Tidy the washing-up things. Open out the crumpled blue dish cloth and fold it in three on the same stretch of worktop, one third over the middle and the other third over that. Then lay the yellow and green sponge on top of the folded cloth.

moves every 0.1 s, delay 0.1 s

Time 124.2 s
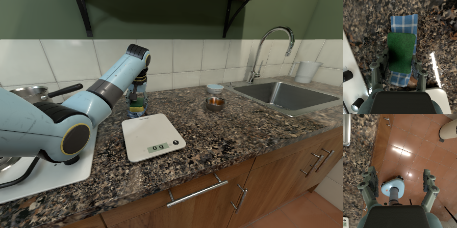C528 R649527323516599505568493427104e598496257 L459558393480591535598520504052e446531301 E524529

hold
L500499500
hold
hold
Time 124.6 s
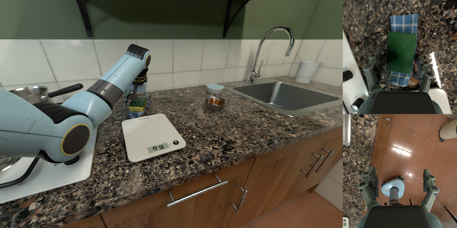C528 R649527323516599505568493427104e598496257 L459559393480591535598520504085e446531301 E524529

hold
hold
L500498499
L501488498
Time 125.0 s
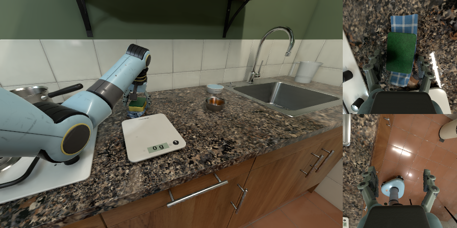C528 R649527323516599505568493427104e598496257 L459559393480591535598520504085e446531301 E524529

L502475497500500499500
L508466497500501497500
L514465497499503496500
L523464499499506493500
